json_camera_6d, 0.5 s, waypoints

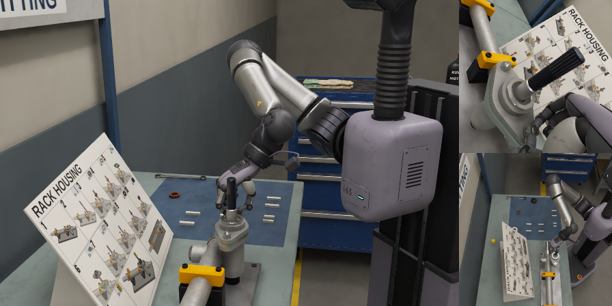R 11 127 997, 1 95 31, -96 10 -26, 1, tips 14 28 90, 16 47 91, 5 37 59, -8 34 52. Base. Camera 572, -1 -95 -31
{"arm": {"position": [0.011, 0.127, 0.997], "rotation": [0.275, 0.298, -0.914, -0.961, 0.098, -0.258], "gripper": 0.001, "thumb": [0.014, 0.028, 0.090], "index": [0.016, 0.047, 0.091], "middle": [0.005, 0.037, 0.059], "ring": [-0.008, 0.034, 0.052]}, "base": [0.000, 0.000, 0.000]}

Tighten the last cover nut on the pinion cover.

{"arm": {"position": [0.013, 0.126, 0.997], "rotation": [-0.434, 0.287, -0.854, -0.901, -0.129, 0.414], "gripper": 0.000, "thumb": [0.015, 0.034, 0.088], "index": [0.016, 0.040, 0.088], "middle": [0.005, 0.037, 0.056], "ring": [-0.008, 0.034, 0.049]}, "base": [0.000, 0.000, 0.000]}
